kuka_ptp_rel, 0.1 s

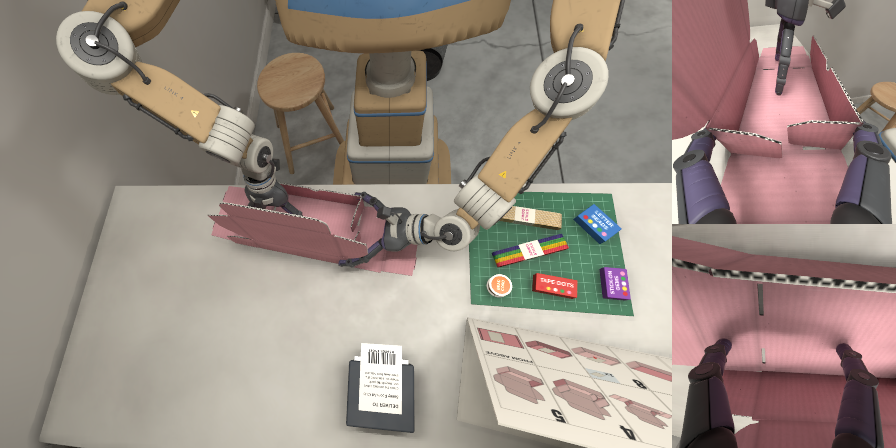R joints 87 30 -124 103 -52 -25 76, 396 -254 818, 25 -3 -97, 12 99 0, 126, tips 0 -71 147, 0 71 148. L joints 62 2 -112 40 -8 45 144, 413 -76 845, -13 -88 -45, -99 15 0, 126, tips 0 80 142, 0 -79 141. Torso joints 552. Base. Camera 659 20 1573, -33 -16 -93, -8 99 -15

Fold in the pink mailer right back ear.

R: PTP_REL {A1 0.88, A2 3.71, A3 0.02, A4 2.03, A5 1.98, A6 0.10, A7 -2.67}
R: GRIP(115.7)
R: SET_thumb({thumb_x 0.0, thumb_y -1.7, thumb_z -0.4})
L: PTP_REL {A1 0.00, A2 0.04, A3 0.01, A4 0.10, A5 0.01, A6 -0.07, A7 -0.02}
